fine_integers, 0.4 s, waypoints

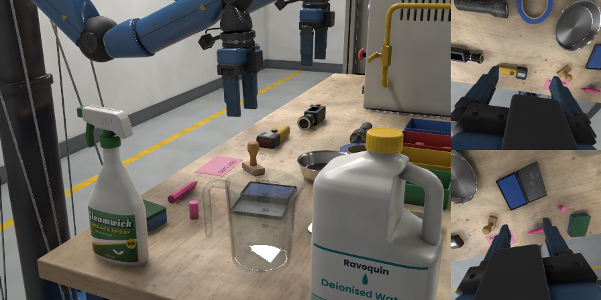R 649 -134 205, 6 -1 -100, -6 -100 1, 60. L 682 216 253, 0 0 -100, 0 -100 0, 94. Camera 1124 -1120 490, -44 84 -33, 89 46 -2
64897,-13389,20544,31280,-951,962,6000,68216,21559,25276,31416,4,-13,9400

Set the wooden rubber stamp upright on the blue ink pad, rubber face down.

59999,-166,13977,31084,-2408,2464,6000,68239,21528,25265,31415,2,-6,9400
